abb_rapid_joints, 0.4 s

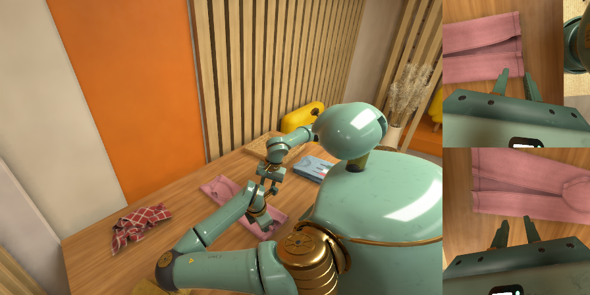R joints 102 30 -83 123 -131 108 -56, 444 -62 865, 9 12 -99, 92 38 13, 32. L joints 82 41 -73 143 -136 103 -45, 351 74 837, 1 -33 -94, -94 32 -13, 32. Torso joints 179. Base. Camera 37 504 1477, 67 -55 -50, -66 -75 -6
T_ROB_R: MoveAbsJ [101.7,30.5,-83.1,122.7,-131.3,108.2,-55.8], vmax, fine, tool0;
T_ROB_R: g_MoveTo 31.9;
T_ROB_L: MoveAbsJ [82.3,40.7,-72.7,142.6,-136.1,103.4,-45.0], vmax, fine, tool0;
T_ROB_L: g_MoveTo 31.5;
Set_torso [179.3];
Set_base [0.0,0.0,0.0];

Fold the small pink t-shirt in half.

T_ROB_R: MoveAbsJ [90.4,34.3,-80.2,133.8,-135.8,106.2,-34.0], vmax, fine, tool0;
T_ROB_L: MoveAbsJ [78.9,39.2,-73.2,141.9,-141.5,108.5,-33.9], vmax, fine, tool0;
Set_torso [180.3];
Set_base [0.0,-0.1,0.0];
